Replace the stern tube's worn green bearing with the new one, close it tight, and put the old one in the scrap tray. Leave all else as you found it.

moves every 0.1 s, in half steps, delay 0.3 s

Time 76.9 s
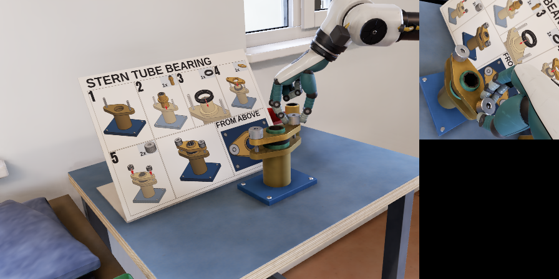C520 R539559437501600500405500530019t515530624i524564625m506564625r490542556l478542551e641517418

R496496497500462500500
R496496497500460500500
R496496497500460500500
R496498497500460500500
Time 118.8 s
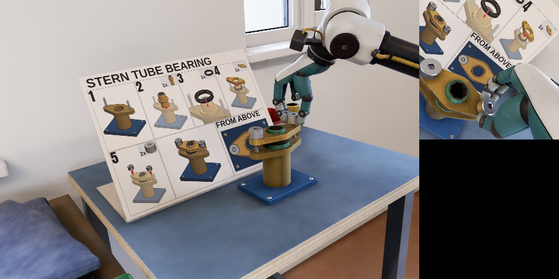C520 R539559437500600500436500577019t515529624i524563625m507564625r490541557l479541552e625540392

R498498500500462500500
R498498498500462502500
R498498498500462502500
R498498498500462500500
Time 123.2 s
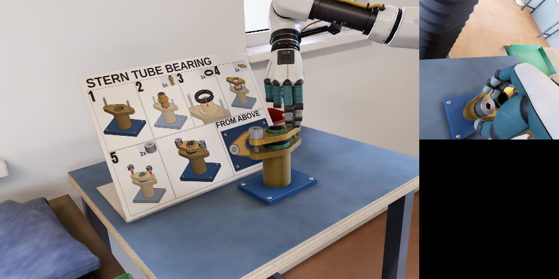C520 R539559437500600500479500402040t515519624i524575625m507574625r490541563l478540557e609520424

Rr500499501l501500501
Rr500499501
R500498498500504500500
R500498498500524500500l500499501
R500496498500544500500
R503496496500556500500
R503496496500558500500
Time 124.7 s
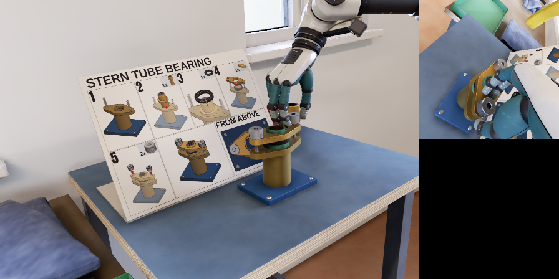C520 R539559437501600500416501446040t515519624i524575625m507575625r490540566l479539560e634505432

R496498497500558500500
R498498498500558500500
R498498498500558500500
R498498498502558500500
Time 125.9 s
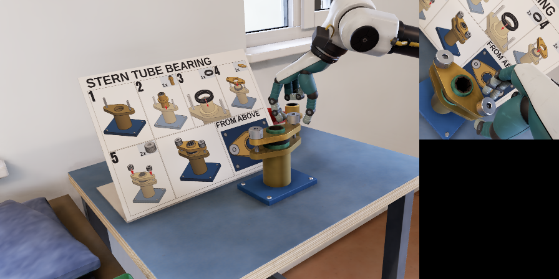C520 R539559437499600499422500563040t515519624i524575625m507575625r490540566l479539560e633533402

R498500498500556498500
R498500498500556498500
R498498498500556498500
R496498497500558498500
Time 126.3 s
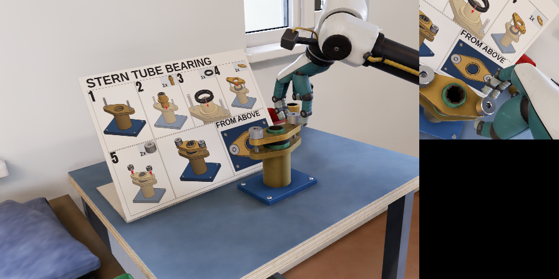C520 R539559437499600499455500589040t515519624i524575625m507575625r490540566l479539560e618543385

R496498497500558498500
R498498498500554498500
R498496498500534498500
hold
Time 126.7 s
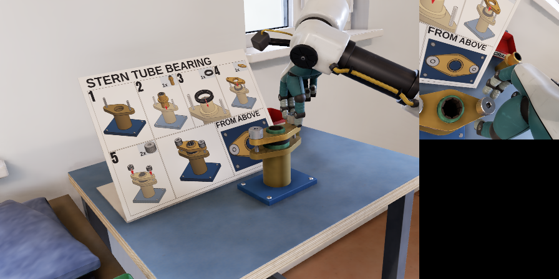C520 R539559437499600500489500599040t515519624i524575625m507575625r490540566l479539560e604545376

hold
hold
R500498498500500500500
Rt500505500i500495500m500495500
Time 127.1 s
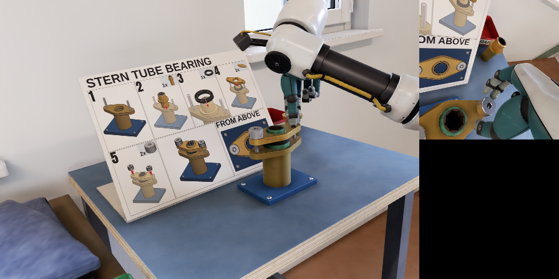C520 R539559437500600500521500598040t515519624i524575625m507575625r490540566l479539560e596544375

R498500498
R498502498t500505500i500495500m500495500
Rt500504500i500495500m500495500
R500496498t500504500i500495500m500495500
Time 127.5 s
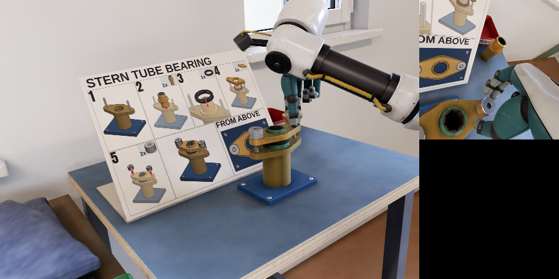C520 R539559437500600500521500598035t515522624i524572625m507572625r490540566l479539560e596544375

Rt500504500i500495500m500495500
R500494498t500504500i500495500m500495500
Rt500499500i500495500m499500500
Rt500504499i499498499m500498499l500500499
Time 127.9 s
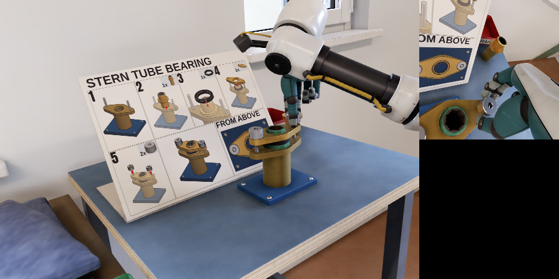C520 R539559437500600500521500598024t515527624i524566625m507566625r490540566l479539560e596545375

R499498496500498500500t501511497i499496498m500495497r500500498l501501498
R499500496500484500500t501514496i499495498m500494497r500500497l501500497
R500500498500470500500t501512497r500500497l501501497
R500498498500462500500r500500497
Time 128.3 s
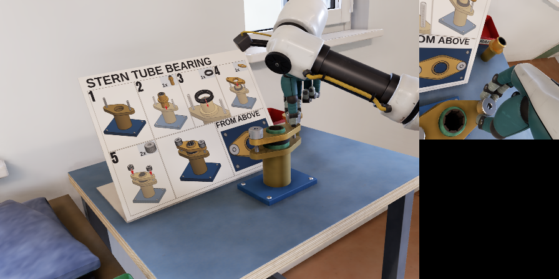C520 R539559437500600500520500598022t515527624i524563625m506565625r490540566l478539559e596545375

R500498498500460500500i499494498m500494498r500500497l501500498
R498498498500460500500r500500497l500500498
R500498498500460500500
R500496498500460502500r500501497l500500498
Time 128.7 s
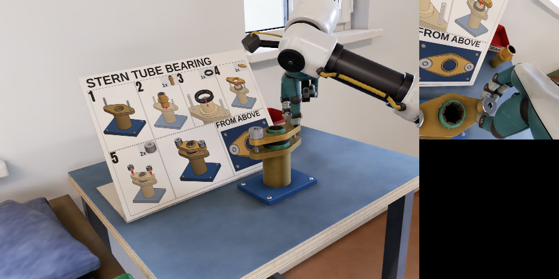C520 R539560437500600500499500600020t515529624i524564625m506564625r490540562l479540556e601545375

R500496498500462502500
R500498498500462500500t501512497r500501498l500501498
R498498498500462500500t501513496i498494498m499493498
R498498498500460500500t501514496i498493498r499501499l500501499
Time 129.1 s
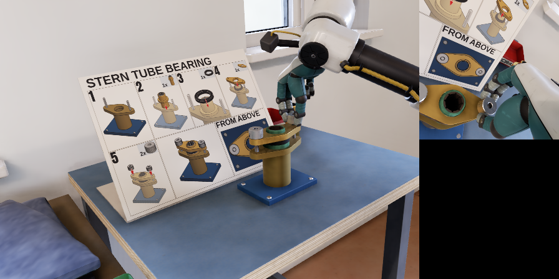C520 R539560437500600500470500596020t515529624i524563625m507564625r490540558l479540553e610545379

R498498498500460500500l500501499
R498496498500462502500t501515496r500501499
R498496498500462502500i499492498m500492497r500501499
R500498498500462500500t501516495r500501499
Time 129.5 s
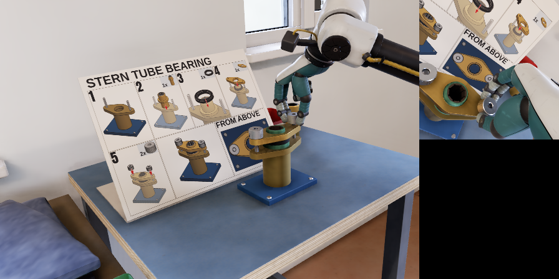C520 R539560437501600500445500583020t515529624i523563625m506564625r490541557l478541552e620542387

R498496498500460500500
R498496498500460500500
R498496500500462500500
R498498500500462502500
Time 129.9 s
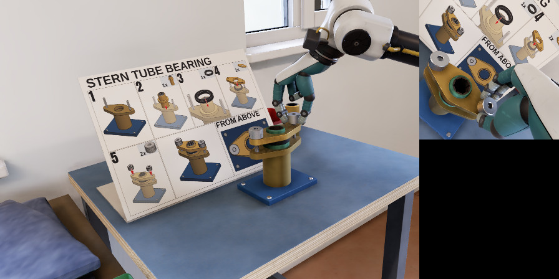C520 R539560437500600500424500565019t515529624i524563625m506564625r490542556l478542551e630536398

R498498498500462502500
R498496498500462500500
R498496498500460500500
R496496499500460500500
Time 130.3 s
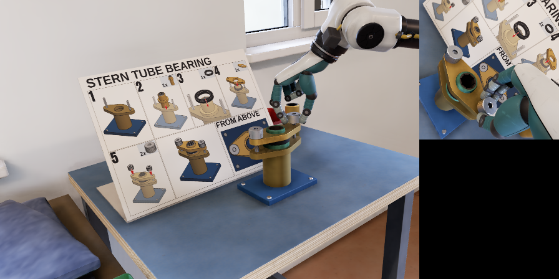C520 R539560437500600500409500540019t515529624i524563625m506564625r490543556l478542551e639524412

R496498499500462500500
R496498499500462500500
R498496498500460500500
R496496497498462500500
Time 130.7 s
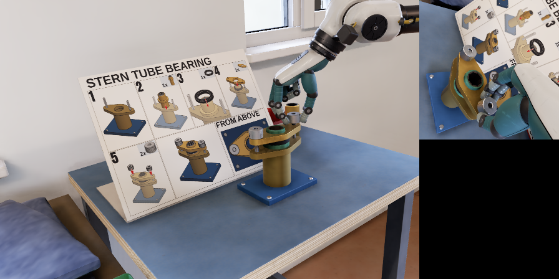C520 R539559437500600500401500513019t515529624i524563625m506564625r490543556l478542551e643510423

R496498497498462500500
R496496497500462502500
R498496498500460502500
R496496497500460500500
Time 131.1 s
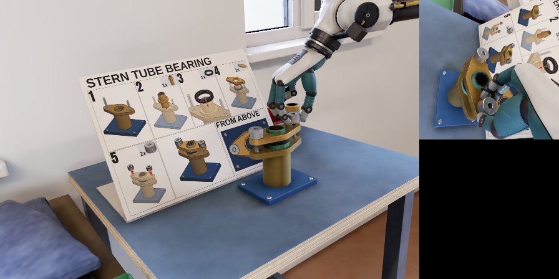C520 R539559437500600500401500488019t515529624i524563625m506564625r490543556l478542551e641502430

R496496497500460500500
R498496498500460500500
R498496498500462500500
R498498500500460498500
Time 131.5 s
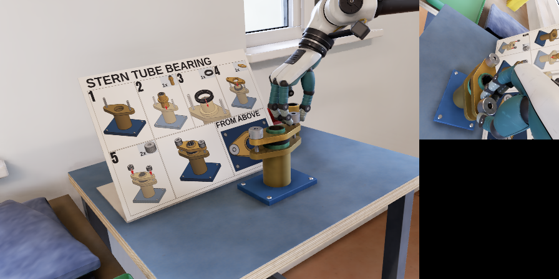C520 R539559437500600500409500458019t515529624i524563625m506563625r490543556l478542551e638501432

R498498498500460498500
R498498498500460500500t500516496m500493498r500501500
R498498498500462500500
R498498498500462500500
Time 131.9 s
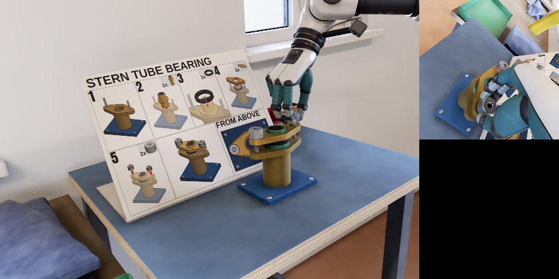C520 R539559437500600500425500433019t515529624i524563625m506563625r490543556l478542551e632507431

R498496498500462498500
R496496497500460498500
R496496497500460498500
R498498498502462500500
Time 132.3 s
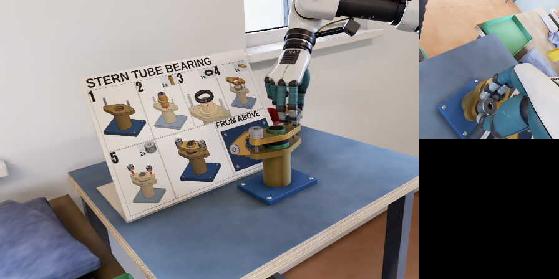C520 R539559437499600500447499415020t515529624i524563625m506563625r490543556l478542551e623514429

R498498498502464500500
R498498498500476498500
hold
hold
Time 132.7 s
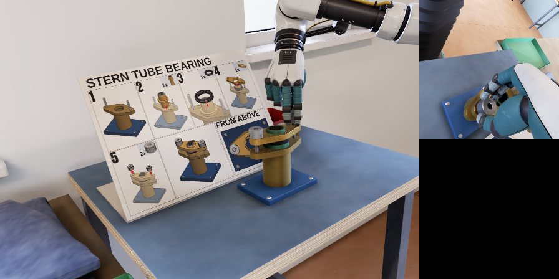C520 R539559437499600500473500404019t515528624i524563625m506563625r490543556l478542551e613519426

hold
Rt500509498i499496499m500497499
Rt501500500i500500501m500499500
Rt500498500i500502500m500502500
Rt500496500i500504500m500504500
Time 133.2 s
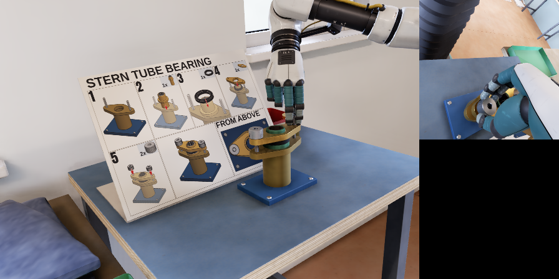C520 R539559437500600499480499402019t515528624i524563625m506563625r490543556l478542551e609521424

Rt499491499i500511499m500511499r500499502l500499501
Rm500509500r500500504l500499504
Rt500496500i500506500r500499504l500499503
Rr500496504l501499505
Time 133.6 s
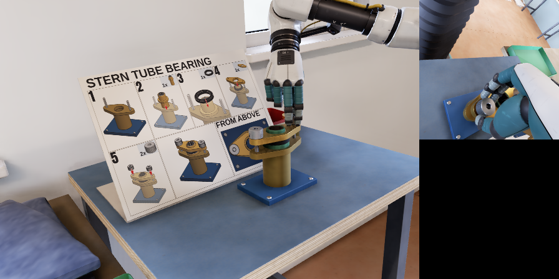C520 R539559437500600500480500402027t516524625i524566626m506567626r490543556l478542551e609521424

Rt500501500r500497504
Rt500501500r500498503l501499504
Rr500500502l500500502
Rr500500502
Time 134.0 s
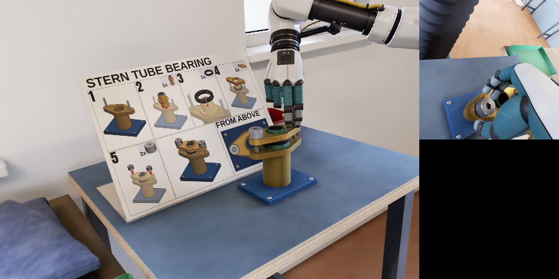C520 R539559437500600500480500402041t515518624i524575625m506574625r490540562l478540556e609521424

Rl500500501
R500496498500512500500r500501501
R500496498500536500500r500501501
R500496498502552500500
R503496496502556500500
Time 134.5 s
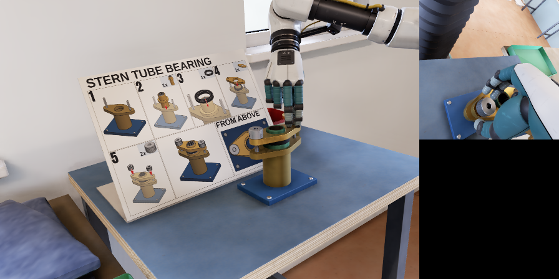C520 R539559437500600500479500402040t515519624i524575625m506574625r490539565l478539559e609521424

R501496496500558502500
R500498498500558502500
R500498498500558500500
R500498498500558500500
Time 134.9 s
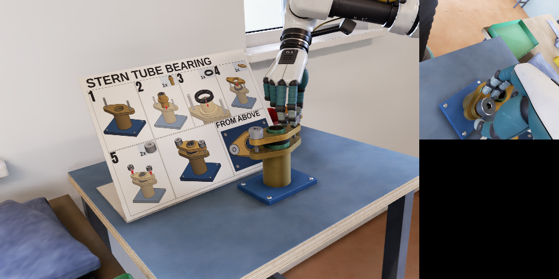C520 R539559437501600500446501416040t515519624i524575625m506574625r490540566l479539560e620516428

R498498498500558502500
R498498498502558502500
R498498498500558500500
R497498495500556500500
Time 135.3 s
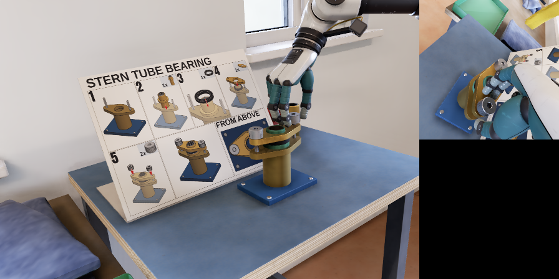C520 R539559437501600500416501446040t515519624i524575625m506574625r490540566l479539560e633506431

R497498495500558500500
R498498498500558500500
R498498498500558500500
R498498498502558500500
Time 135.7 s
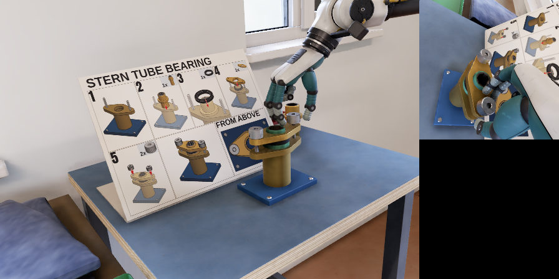C520 R539559437500600500401500484040t515519624i524575625m506574625r490540566l479539560e640500432

R498498498502558500500
R498498498500558500500
R496500497500558500500
R496500499500558498500
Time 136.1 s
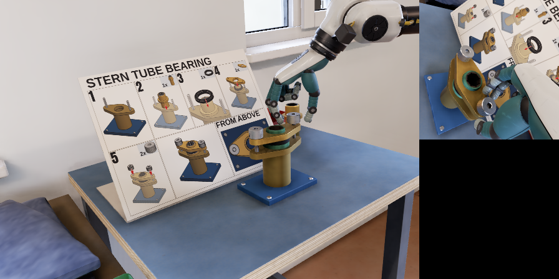C520 R539559437500600500402500520040t515519624i524575625m506574625r490540566l479539560e643511423

R498500500500558498500
R498500498500558498500
R498500498500558498500
R496498497500558498500
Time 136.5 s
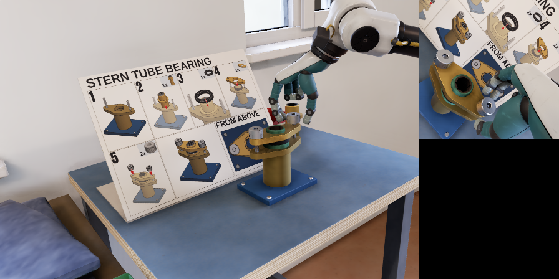C520 R539559437499600499419500559040t515519624i524575625m506574625r490540566l479539560e635531405

R496498497500558498500
R499498496501558496500
R498498498500558498500
R496500497500556498500
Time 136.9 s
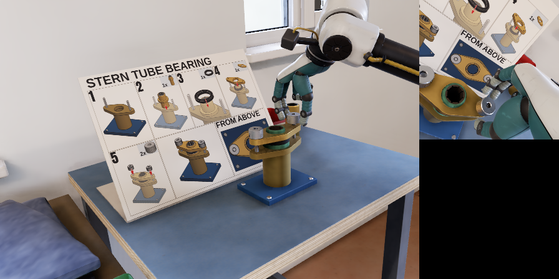C520 R539559437499600500455500589040t515519624i524575625m506574625r490540566l479539560e620542387

R496500497500556498500
R498498498500558498500
R498496498500544498500
R498496498500522500500
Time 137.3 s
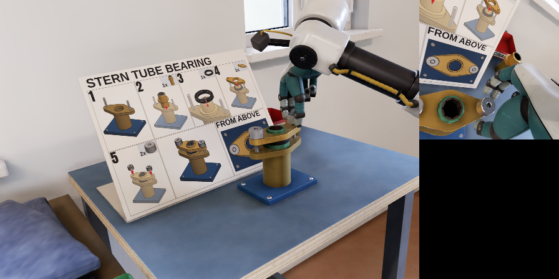C520 R539559437499600500495500600040t515519624i524575625m506574625r490540566l479539560e605545377

R498498498500506500500
R500498498
hold
R500498498t500505500i500495500m500495500
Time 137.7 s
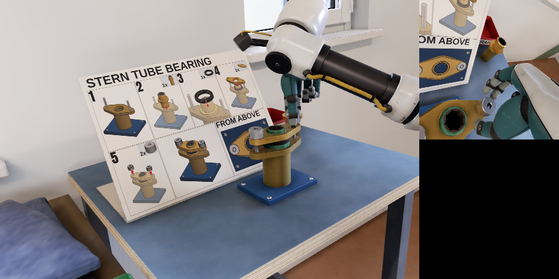C520 R539559437499600500521500598040t515519624i524575625m506574625r490540566l479539560e596545375

R498502498
Rt500505500i500495500m500495500
R501496496t500504500i500495500m500495500
Rt500504500i500495500m500495500
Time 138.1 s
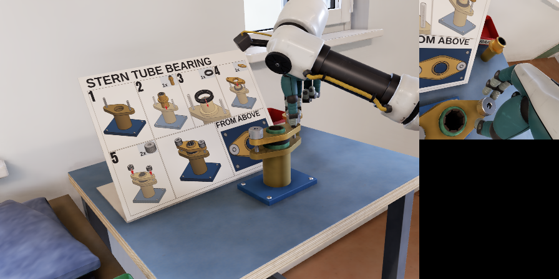C520 R539559437500600500521500598035t515522624i524572625m506571626r490540566l479539560e596545375

Rt500504500i500495500m500494500
Rt500504500i500495500m500494500
Rt500502500i500499500m500500499
Rt500506499i499497499m500496498r500500499l500500499
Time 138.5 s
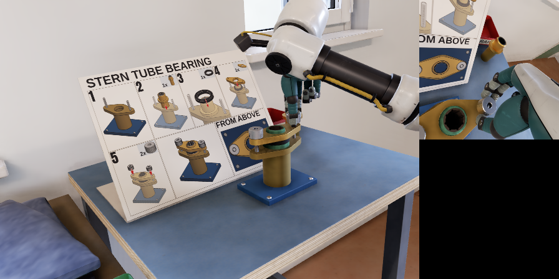C520 R539559437500600500521500598024t515527624i524566626m506566626r490540566l479539560e596545375

R498498498500492500500t501513496i499494498m500493497r500500497l500500497
R498500498500476500500t501517494i499491497m500490496l501500497
R500500498500464500500t501516495r500500497
R500500498500462500500t501516495i498491497m500490496r500500497l501501498
R500498498500462500500l501500498
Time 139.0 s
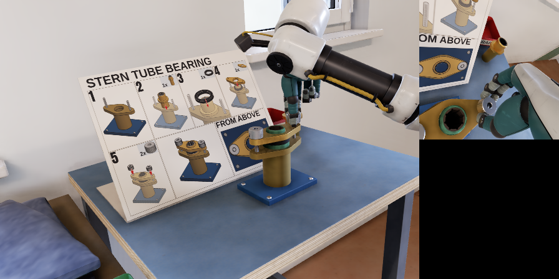C520 R539559437500600500517500599020t515529624i524564625m506564625r490540564l478539558e597545375

R498498498500460500500r500500497l500500498
R498498498500460500500l500500498
R500498498500460500500t502517495r500501497l500500498
R500498498500462500500
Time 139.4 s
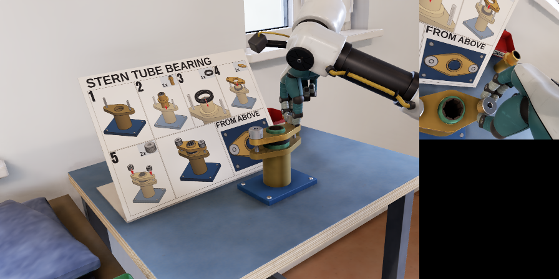C520 R539560437500600500489500599019t515529624i524563625m506564625r490540561l479540555e604545376

R498498498500462500500m499491497l500501498
R498498498500462500500r499501498
R498498498500460500500
R498498498500460502500
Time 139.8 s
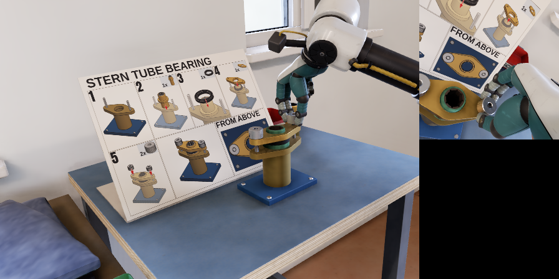C520 R539560437500600500464500593019t516529624i524563625m506563625r491541558l479540553e613544381

R498498498500462502500t501517495r500502499l500501499
R498498498500462500500
R498498500500462500500
R498498498500460500500
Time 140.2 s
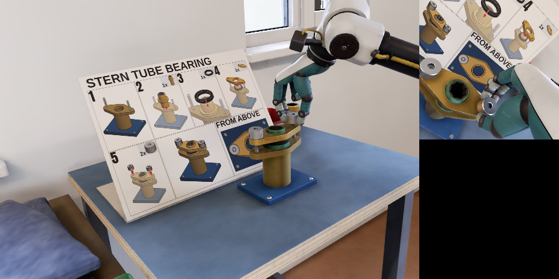C520 R539560437500600500436500577019t516529624i523563625m505563625r490542556l478541551e624540391

R498498498500460500500
R498498498498462500500
R498498498498462500500
R498498498500462500500
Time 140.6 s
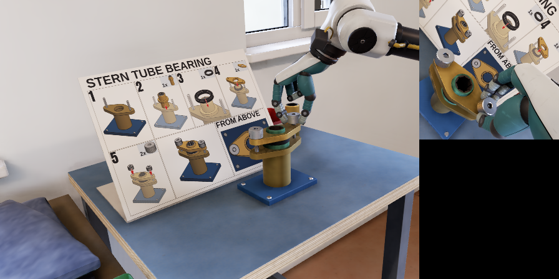C520 R539560437500600500417500556019t516529624i523563625m505563625r490543555l478542551e634532403

R498498498500460502500
R496498497500460502500
R496496497500462500500
R498496500500462500500
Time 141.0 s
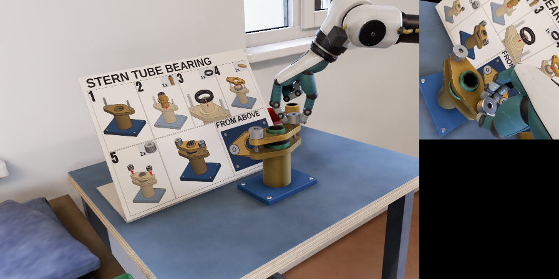C520 R539560437500600500405500531019t516529624i523563625m505563625r490543555l478542551e641520416

R498496500500460500500
R498496498500460500500
R496496497500462500500
R496498497500462500500
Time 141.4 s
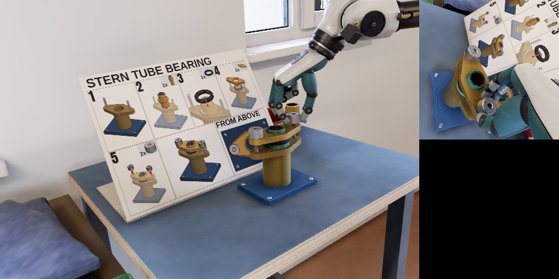C520 R539559437500600500400500506019t516529624i523563625m505563625r490543555l478542551e643506426

R498498498500462500500t500517495i499492498
R498496498500460500500
R498496498498460500500
R496496497498462500500
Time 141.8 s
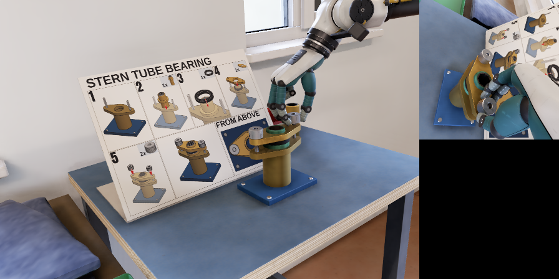C520 R539559437500600500402500478019t516529624i523563625m505563625r490543555l478542551e640500431

R496498497500462500500
R498498498500460500500
R498496498500460500500
R498496498500460500500
